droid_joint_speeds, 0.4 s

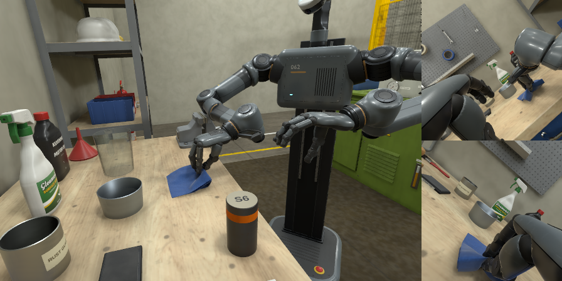R joints 44 49 -62 105 3 -98 102, 629 -229 50, 28 -27 -92, 69 -61 39, 0, tips 15 36 124, 24 49 124, 6 49 125, -13 47 121. L joints 55 72 -73 117 15 -3 62, 574 31 137, 32 -48 -82, -47 67 -57, 84, tips 17 4 124, 28 -97 125, 6 -97 125, -17 -97 121. Torso joints 670. Camera 1153 131 355, -81 -49 -32, -50 86 -4

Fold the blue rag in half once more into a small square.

[0.07, 0.05, -0.09, 0.01, 0.07, 0.01, 0.07, 0.99, 0.000, 0.000, 0.000, 0.000, 0.000, 0.000, 0.000, 0.000, 0.000, 0.000, 0.000, 0.000, 0.00, 0.00, 0.00, 0.00, 0.00, 0.00, 0.00, 0.13, 0.000, 0.000, 0.000, 0.000, 0.000, 0.000, 0.000, 0.000, 0.000, 0.000, 0.000, 0.000, 0.000]
